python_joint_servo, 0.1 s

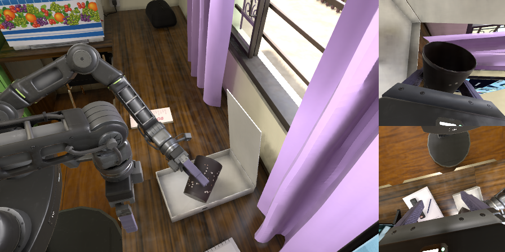R joints 0 3 13 105 -21 78 19, 434 -199 1067, 0 0 -100, 0 100 0, 110. L joints 9 59 15 94 102 40 89, 656 -96 894, 48 -85 -20, -15 -30 94, 87. Torso joints 530. Camera 505 -502 1623, 16 67 -72, 97 -23 1
right.servo_j([-0.002, 0.052, 0.235, 1.833, -0.361, 1.358, 0.332])
right.gripper.move(0.110)
left.servo_j([0.156, 1.036, 0.257, 1.644, 1.772, 0.691, 1.560])
left.gripper.move(0.087)
torso.move(0.530)

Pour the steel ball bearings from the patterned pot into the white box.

left.servo_j([0.152, 1.047, 0.266, 1.635, 1.793, 0.682, 1.564])
left.gripper.move(0.077)
